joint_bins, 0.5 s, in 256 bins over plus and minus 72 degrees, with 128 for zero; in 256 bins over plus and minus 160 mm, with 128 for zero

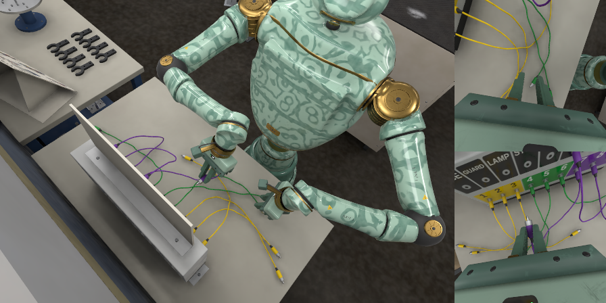R joints 76 17 -80 107 93 -124 131, 462 -27 203, 42 -4 -91, -7 -100 2, 12. L joints 63 55 -79 123 97 -75 3, 370 141 132, 5 -42 -91, -99 -12 0, 24. Torso joints 423. Base. Camera 715 209 982, -41 -28 -87, -69 72 9

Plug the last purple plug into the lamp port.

122 114 139 89 107 149 84 0 128 128 128 128 128 128 128 56 129 128 128 128
